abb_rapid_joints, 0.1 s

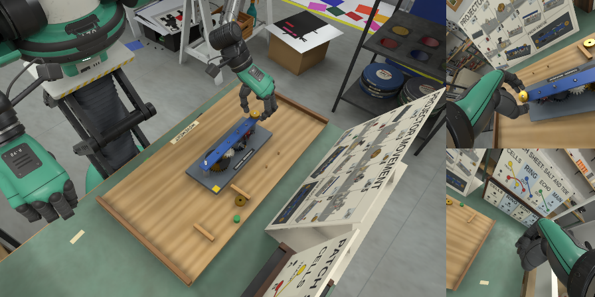R joints 93 66 -67 107 -108 82 -141, 531 -279 263, 0 0 -100, 100 0 0, 0, tips 21 44 80, 17 48 124, 6 44 75, -10 40 66, -22 38 59. L joints 109 59 -112 118 53 -70 86, 510 223 97, 0 -1 -100, -95 -30 0, 34, tips 15 -22 124, 23 -71 125, 6 -71 125, -10 -40 66, -21 -39 60. Torso joints 276. Base. Camera 875 -282 724, -43 44 -79, 71 70 1
T_ROB_R: MoveAbsJ [92.9,66.4,-66.9,107.4,-108.2,81.6,-140.8], vmax, fine, tool0;
T_ROB_R: g_MoveTo 0.0;
T_ROB_R: Set_thumb [21.1,43.8,80.4];
T_ROB_R: Set_index [17.2,47.5,124.4];
T_ROB_R: Set_middle [6.2,43.8,74.8];
T_ROB_R: Set_ring [-10.1,40.3,66.2];
T_ROB_R: Set_little [-21.9,38.3,59.5];
T_ROB_L: MoveAbsJ [108.6,59.3,-112.4,117.5,53.4,-70.2,85.5], vmax, fine, tool0;
T_ROB_L: g_MoveTo 33.8;
T_ROB_L: Set_thumb [14.7,-22.5,124.3];
T_ROB_L: Set_index [23.3,-71.3,125.2];
T_ROB_L: Set_middle [6.2,-71.2,125.3];
T_ROB_L: Set_ring [-9.8,-39.9,65.8];
T_ROB_L: Set_little [-21.3,-38.7,59.6];
Set_torso [275.7];
Set_base [0.0,0.0,0.0];

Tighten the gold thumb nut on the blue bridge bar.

T_ROB_R: MoveAbsJ [92.9,66.4,-66.9,107.5,-108.2,81.5,-140.8], vmax, fine, tool0;
T_ROB_R: Set_thumb [21.4,43.8,80.5];
T_ROB_R: Set_index [17.1,47.4,124.7];
T_ROB_R: Set_middle [6.2,43.8,74.7];
T_ROB_R: Set_ring [-10.1,40.0,66.5];
T_ROB_R: Set_little [-21.7,38.2,60.0];
T_ROB_L: MoveAbsJ [105.7,49.0,-109.3,111.4,57.1,-89.5,111.4], vmax, fine, tool0;
T_ROB_L: Set_thumb [14.6,-22.5,124.3];
T_ROB_L: Set_index [23.3,-71.2,125.2];
T_ROB_L: Set_middle [6.2,-71.3,125.3];
T_ROB_L: Set_ring [-9.9,-39.8,65.7];
T_ROB_L: Set_little [-21.1,-38.8,59.8];
